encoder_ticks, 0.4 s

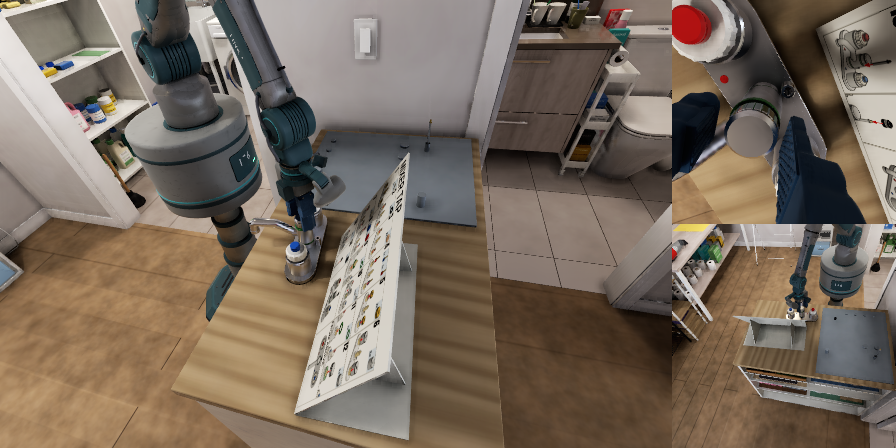R joints 32 41 111 0 28 98, 460 -273 101, 0 0 -100, 77 -64 0, 48. Torso joints 305. Base. Camera 694 -761 615, -23 68 -70, 97 24 -8
2416,2511,3315,2044,2363,3158,48,305,0,0,2048

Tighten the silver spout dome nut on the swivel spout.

2407,2511,3314,2043,2363,2972,48,305,0,0,2048
